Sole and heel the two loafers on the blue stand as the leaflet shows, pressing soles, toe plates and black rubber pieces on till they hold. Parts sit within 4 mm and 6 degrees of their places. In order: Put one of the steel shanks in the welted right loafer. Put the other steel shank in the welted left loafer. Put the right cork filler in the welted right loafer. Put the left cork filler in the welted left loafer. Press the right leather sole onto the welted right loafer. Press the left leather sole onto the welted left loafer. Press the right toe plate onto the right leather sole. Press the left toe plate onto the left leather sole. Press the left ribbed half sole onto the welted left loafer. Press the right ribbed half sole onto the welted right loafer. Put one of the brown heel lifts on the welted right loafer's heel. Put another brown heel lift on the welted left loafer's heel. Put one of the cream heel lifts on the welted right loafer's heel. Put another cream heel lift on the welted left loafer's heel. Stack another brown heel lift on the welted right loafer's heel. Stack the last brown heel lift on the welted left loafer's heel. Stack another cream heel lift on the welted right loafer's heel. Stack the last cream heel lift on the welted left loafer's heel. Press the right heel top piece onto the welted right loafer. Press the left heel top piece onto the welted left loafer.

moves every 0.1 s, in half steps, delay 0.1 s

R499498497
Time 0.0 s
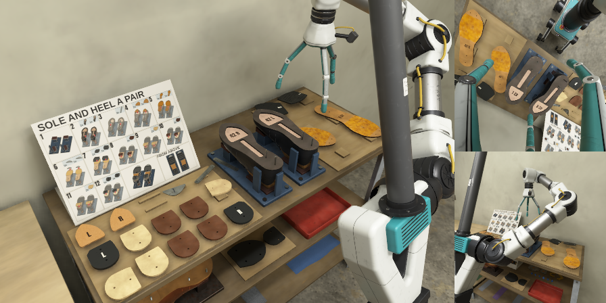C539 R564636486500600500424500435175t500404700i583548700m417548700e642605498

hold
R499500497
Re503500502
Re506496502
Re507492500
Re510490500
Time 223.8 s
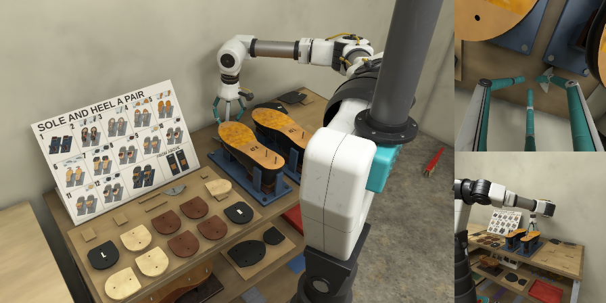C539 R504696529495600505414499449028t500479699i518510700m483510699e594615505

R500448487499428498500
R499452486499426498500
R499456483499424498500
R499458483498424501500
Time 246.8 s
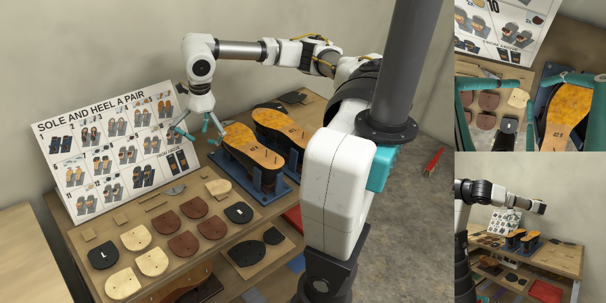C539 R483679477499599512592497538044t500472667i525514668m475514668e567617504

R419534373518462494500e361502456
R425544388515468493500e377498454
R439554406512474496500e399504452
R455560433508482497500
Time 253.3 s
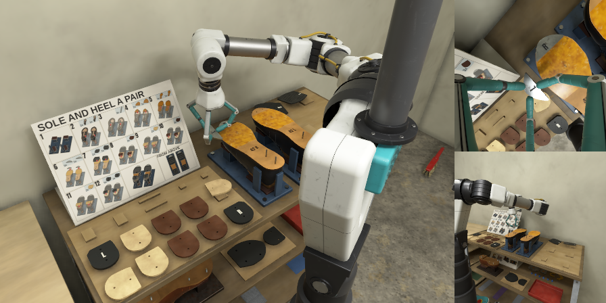C539 R494676486499599514572510432026t500483666i518510668m482509667e577616506

R554480557496572508500
R556482558495572507500
R556482558495572507500
R558482561495572507500
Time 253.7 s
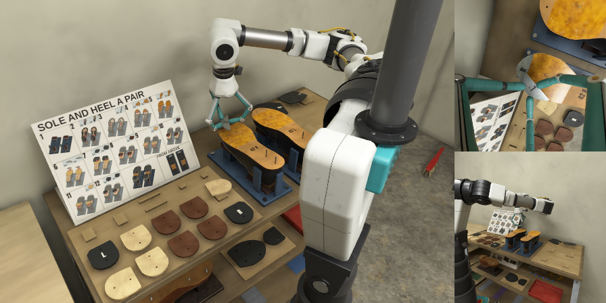C539 R504673497500599511536510407026t500483666i518510668m482509667e590613506

R559484563495570507500
R562488563497570505500
R565490566495572504500
R568496571495572504500
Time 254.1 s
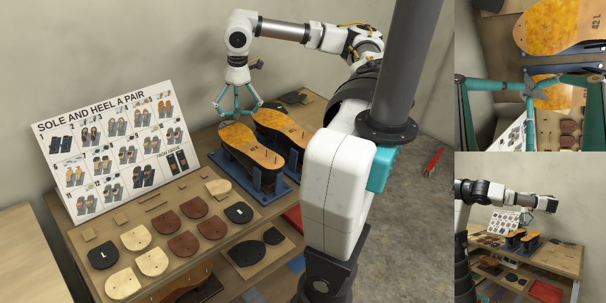C539 R513671507501600508499508400026t500483666i518510668m482509667e599610505

R572502576495570504500
R569514573497564502500
R565522566498556501500
R551526552498540501500
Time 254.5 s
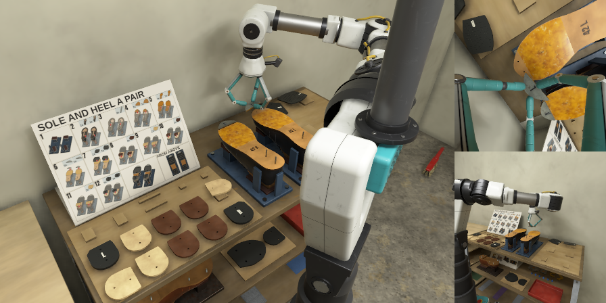C539 R527673521502600504455505411026t500483666i518510668m482509667e613604502

R537526537500524500500
R522518521
hold
hold
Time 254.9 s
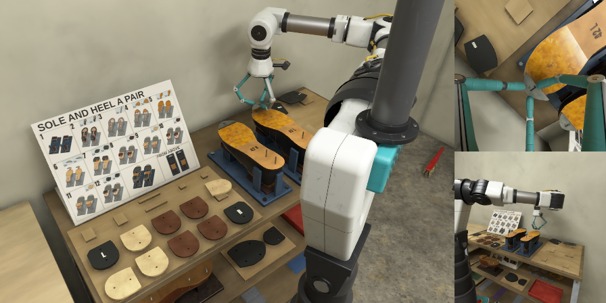C539 R531677526502600504446504416026t500483666i518510668m482509667e616602501

hold
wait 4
R500502497
R500508497
R502510499
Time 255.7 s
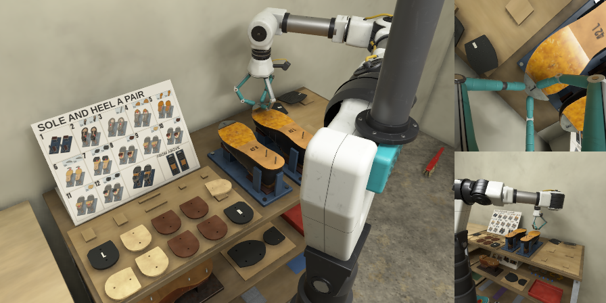C539 R531677526502600504446505416026t500483666i518510668m482509667e616602501

R502508499t500502500m507500497
hold
R500500497
Rt500500499i494497497m505501499
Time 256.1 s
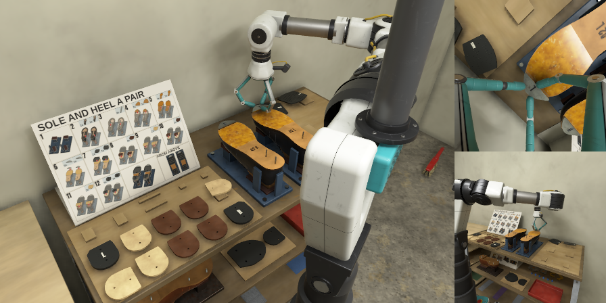C539 R532679527502600504446505416026t500483667i518509668m482510667e616603501

hold
hold
Rt500501500i493498496m504500498
hold
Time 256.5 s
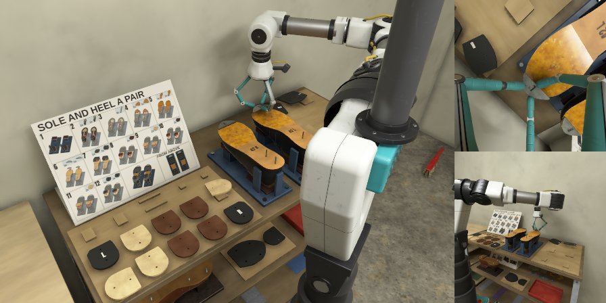C539 R532679527502600504446505416027t500482667i518509668m483510668e616603501

hold
R502498496498502501500i494498497
R501498494498506501500m505499498
R502500496500508500500
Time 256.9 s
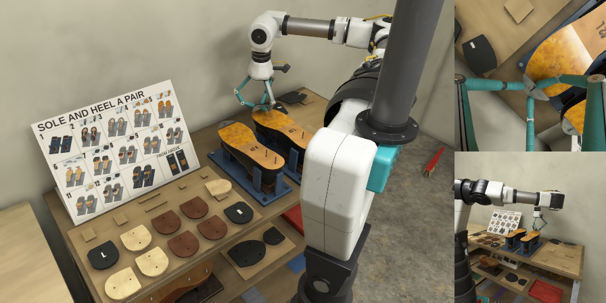C539 R532679526502600504446504416026t500482667i518509667m482510668e616603501

R499502496
hold
R500502497
R500502497
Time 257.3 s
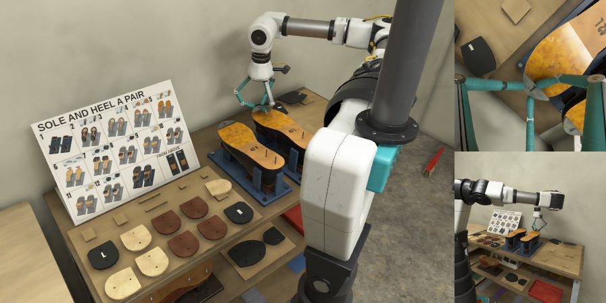C539 R532680526502600504443504418026t500482667i518509667m482510668e616603501

R500502497
R500502497i494499498
R500502497
R500502497
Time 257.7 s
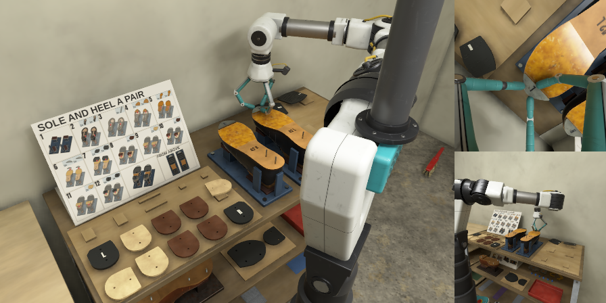C539 R532681526502600504443504418026t500482667i518509667m482510668e616603501

R500502497
Rt500502499
R500502497
R500502497
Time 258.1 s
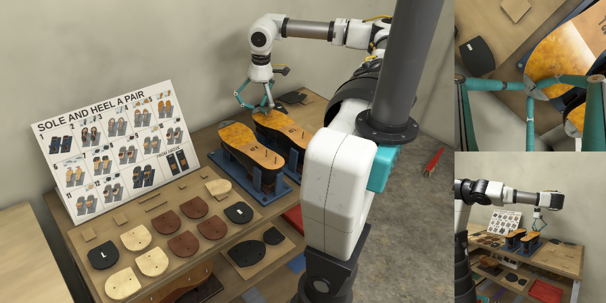C539 R532682526502600504443504418026t500482667i518509667m482510668e616603501

R500504497
Rt500502499m506498498
R500498497t500503498i493497497m507498497
hold
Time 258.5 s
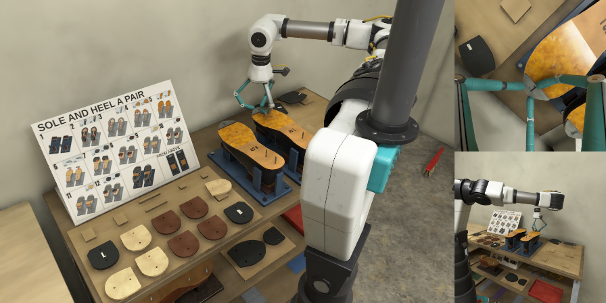C539 R531682526502600504443504418026t500482666i518510667m482510667e616603501

hold
Rt500503499
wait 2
Ri493498497m506498498
R502496496t500501500i497499499m503499499
Rt500499500i501500500m500500501
Rm499501500
Rt500498500i502501500m498501500
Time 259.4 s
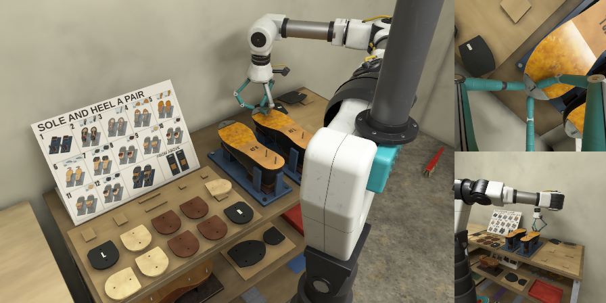C539 R531682526502600504443504418027t500482666i518510668m482510668e616603501

Rt500497500i503502500m498502500
Rt500495500i504503500m496502500
Rt500492501i505504500m495503500
hold
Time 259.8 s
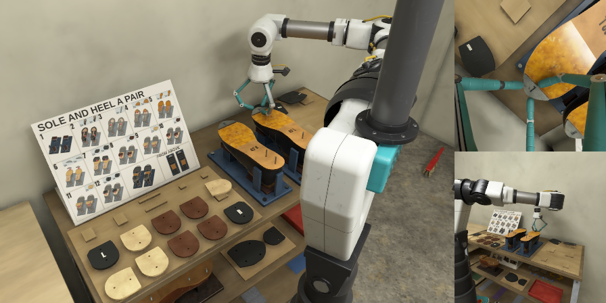C539 R532682526502600504443504418038t500476667i523513668m477513668e616603501

hold
hold
R500496497t500499500
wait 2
R500478497
R499460496
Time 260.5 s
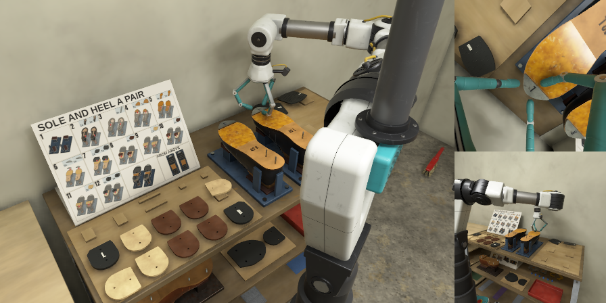C539 R532682526502600504443504418045t500471667i525514668m475514668e616603501

R499444496
R499442496
R500450497
R500460497
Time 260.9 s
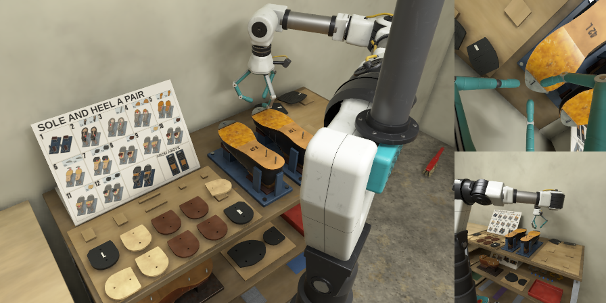C539 R531672526502600504443504418045t500471667i525514668m475514668e616602501

R502474499
R500484497
hold
R500496497
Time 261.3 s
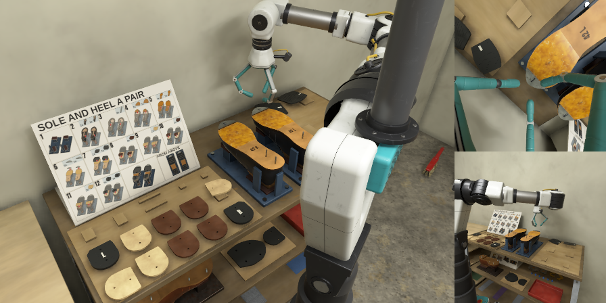C539 R532669526502600504443504418045t500471667i525514668m475514668e616601501

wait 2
Rt500497504i502501504m498501504
Rt500482518i514508518m486508518
Rt500458529i535520529m465520529
Rt500446524i543525525m458525525
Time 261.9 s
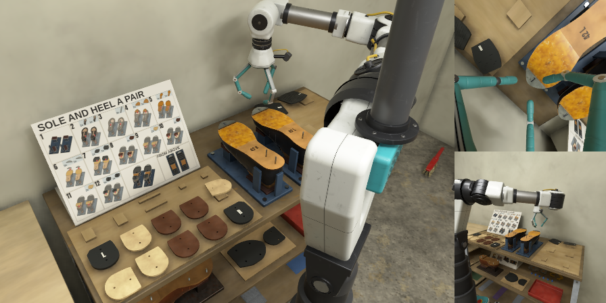C539 R532669526502600504443504418087t500448688i543525688m457525688e616601501

Rt500458512i535520513m465520513
Ri518511503
Rt500492500i511506499m489507499
Rm494504499
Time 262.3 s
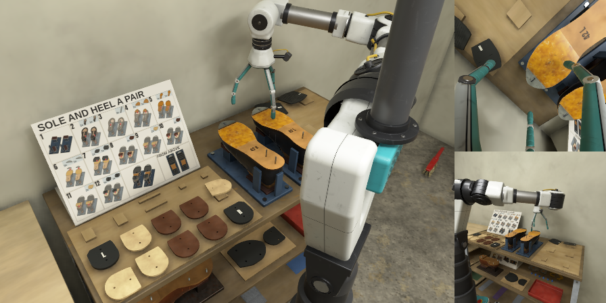C539 R532669526502600504443504418172t500406700i580546700m421546700e616601501

Ri504502499
R504486502501504502500
R511466514501508502500
R523450536500516503500
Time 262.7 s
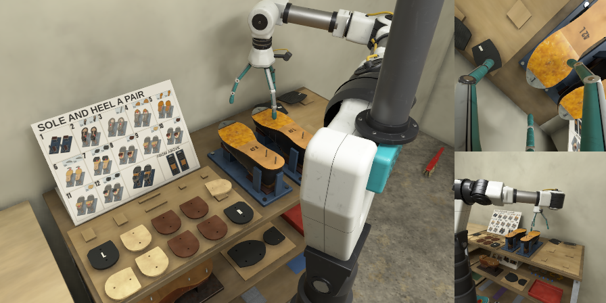C539 R532668527502600504442504418175t500404700i584548699m417548700e616601501

R537444557498524501500
R546462575498530501500
R554496585498536501500
R555528587500538503500
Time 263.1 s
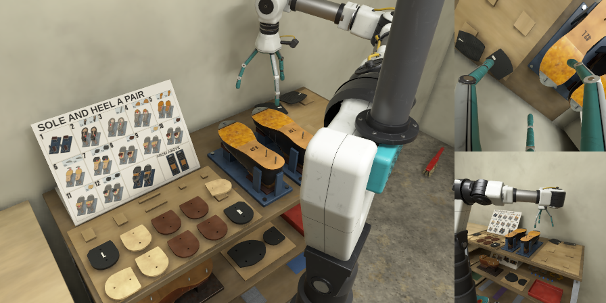C539 R538661537501600503431503428175t500404700i584548699m417548700e618599500

R554552585500540503500
R552564579501542502500
R548572574500540500500
R545578567500538500500
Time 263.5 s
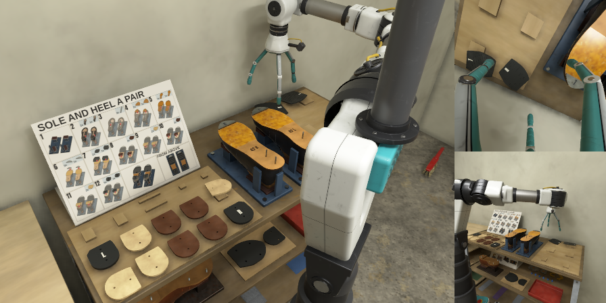C539 R548672554501600501414501449175t500404700i584548699m417548700e620599500

R538584559500534500500
R533586548501530502500
R524582534501522502500
R517568522501514502500
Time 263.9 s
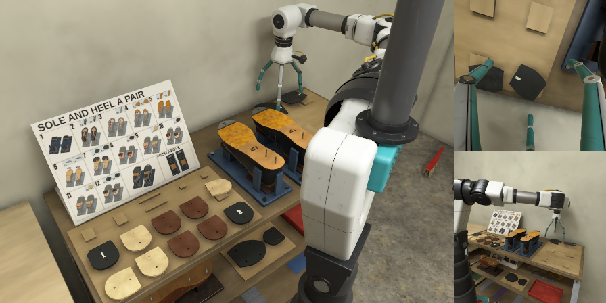C539 R554687563500600500406500466175t500404700i584548699m417548700e617603500

R510554513
R504536505
R502520499
hold
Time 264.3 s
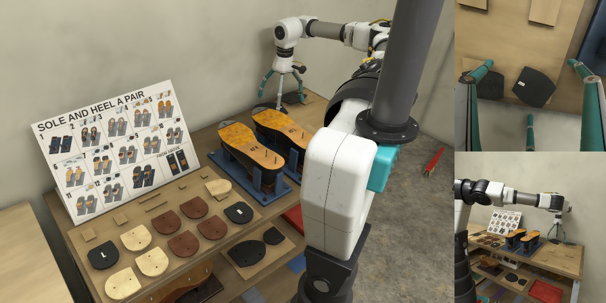C539 R555695565500600500405500468175t500404700i584548699m417548700e616606501

hold
R500496497
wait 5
R500498497
R499504498
R499508498
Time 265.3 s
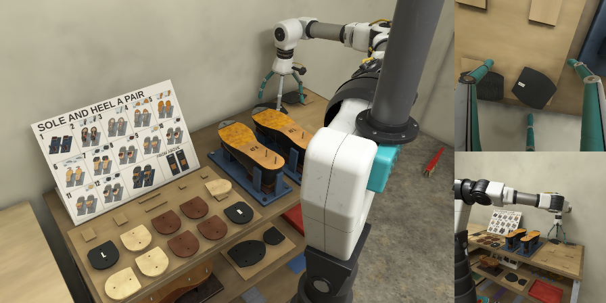C539 R555696565500600500405500468175t500404700i584548699m417548700e616606500

R499512498
R500510497
R500510497
R500510497
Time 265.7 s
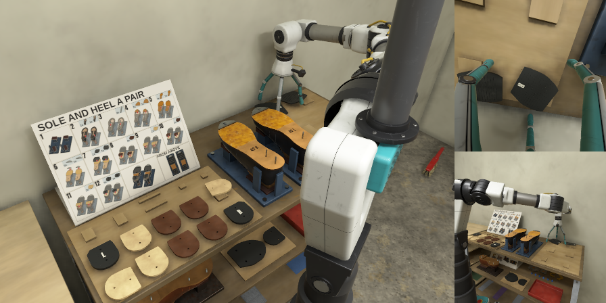C539 R555698566500600500405500468175t500404700i584548699m417548700e615607501

R500512497
R500512497
R500512497
R500510497
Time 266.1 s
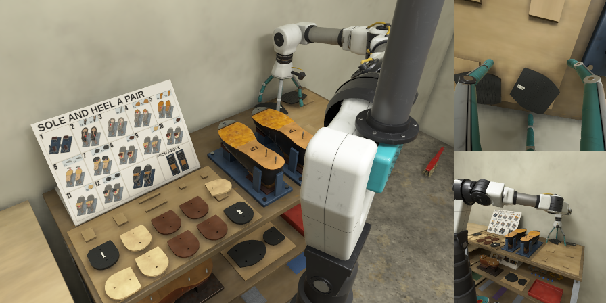C539 R555701566500600500405500468175t500404700i584548699m417548700e615608501

R500508497
hold
hold
hold
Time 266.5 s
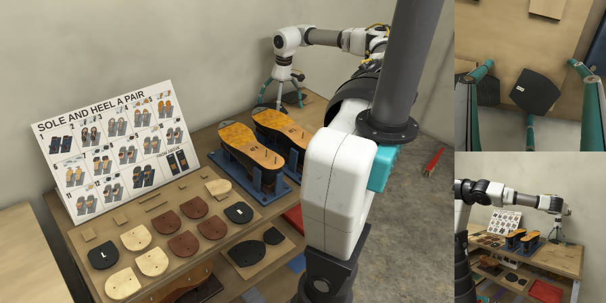C539 R555702566500600500405500468175t500404700i584548699m417548700e614609501

R502496493
R505496491
R509496485
R512496483
R514498482
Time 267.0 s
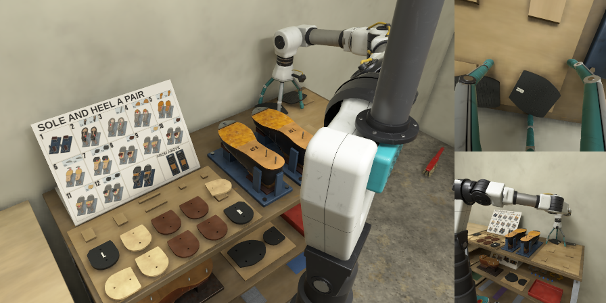C539 R556702565500600500405500468175t500404700i584548699m417548699e615608500

R514498482
R514496482
R512496483
R509496485
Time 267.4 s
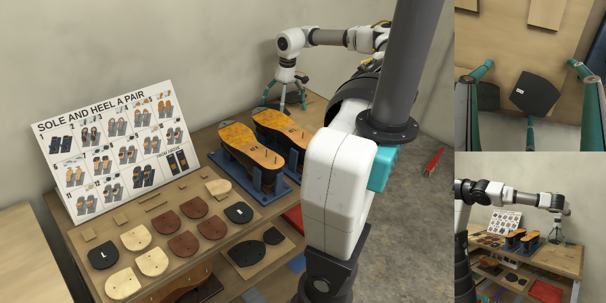C539 R558702562500600501405500468175t500404700i584548699m416549699e618605499

hold
R500494497
R496488501
R494476502
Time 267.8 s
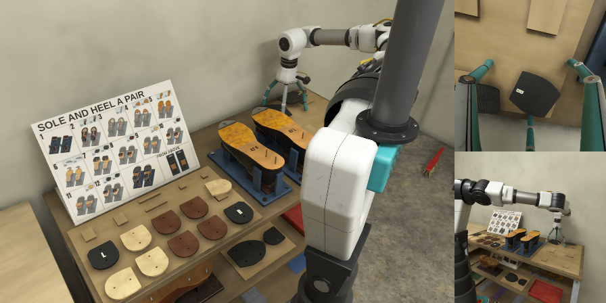C539 R559702561500600500405500468175t500404700i584548699m416549699e620604499

R496466501
R498470501
R500480497
hold
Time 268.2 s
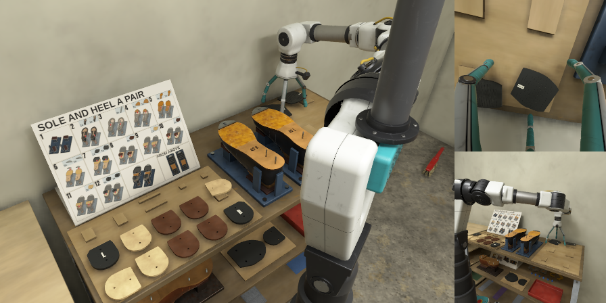C539 R558698562500600500405500468175t500404700i584548699m417548699e620603499

hold
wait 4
R514494515499498498500
R529494533499494498500
R545492551499490498500
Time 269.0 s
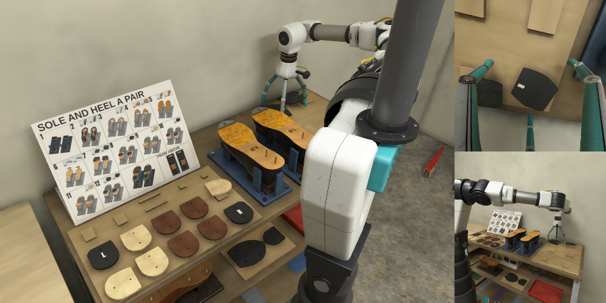C539 R559697562500600500405500468175t500404700i584548699m417548699e620603499

R552494561498488497500
R558492564499486496500
R555494564499486496500
R551494559499488496500
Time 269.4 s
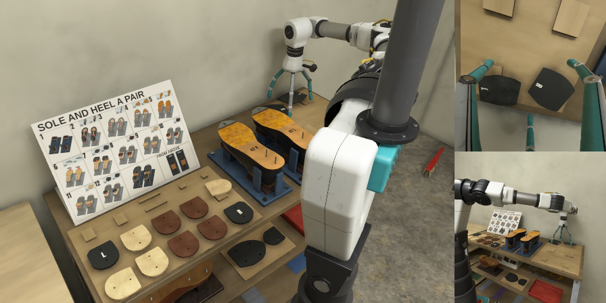C539 R568697574502600498408501461175t500404700i584548699m417548699e615607501

R545498551500490497500
R536502536500494497500
R526506523
R513504510
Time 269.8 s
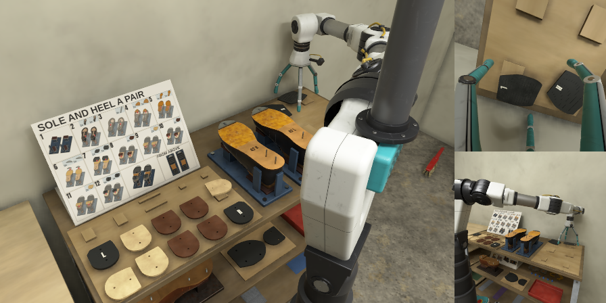C539 R575697582503600498410502456175t500404700i584548699m417548699e610610502

R508500504
hold
R502496496
hold
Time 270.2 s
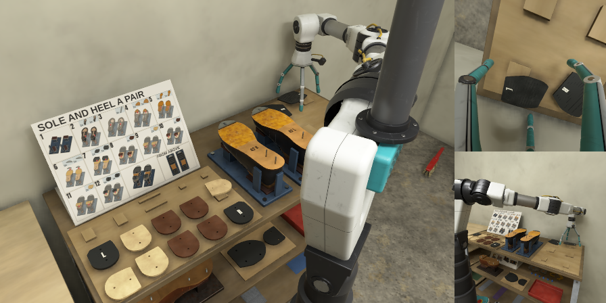C539 R577698585504600498410502456175t500404700i584548699m417548699e608610503

hold
hold
hold
R501496494
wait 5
R501498494
R500502497
R500506497
R500510497
